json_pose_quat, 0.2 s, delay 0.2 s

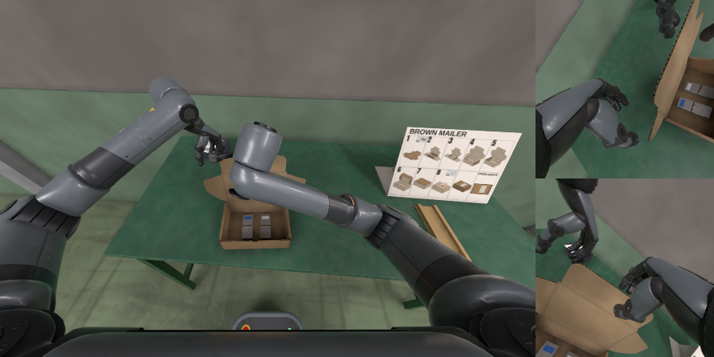R 530 37 304, 25 1 -97, 97 2 25, 30, tips 17 23 124, 26 70 125, 6 70 124, -13 40 67. L 578 196 256, -30 14 -94, -81 49 33, 56, tips 16 -10 124, 27 -83 125, 6 -83 124, -16 -83 121. Base. Head 0 49. Camera 128 0 666, 66 0 -75, 0 -100 0
{"right": {"position": [0.530, 0.037, 0.304], "rotation": [0.088, 0.693, 0.710, 0.089], "gripper": 0.030, "thumb": [0.017, 0.023, 0.124], "index": [0.026, 0.070, 0.125], "middle": [0.006, 0.070, 0.124], "ring": [-0.013, 0.040, 0.067]}, "left": {"position": [0.578, 0.196, 0.256], "rotation": [0.096, 0.484, -0.859, -0.136], "gripper": 0.056, "thumb": [0.016, -0.010, 0.124], "index": [0.027, -0.083, 0.125], "middle": [0.006, -0.083, 0.124], "ring": [-0.016, -0.083, 0.121]}, "base": [0.000, 0.000, 0.000], "head": [-0.002, 0.852]}

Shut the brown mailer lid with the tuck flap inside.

{"right": {"position": [0.534, 0.036, 0.283], "rotation": [0.084, 0.694, 0.710, 0.085], "gripper": 0.023, "thumb": [0.017, 0.028, 0.123], "index": [0.026, 0.067, 0.125], "middle": [0.006, 0.068, 0.124], "ring": [-0.013, 0.041, 0.067]}, "head": [-0.005, 0.854]}
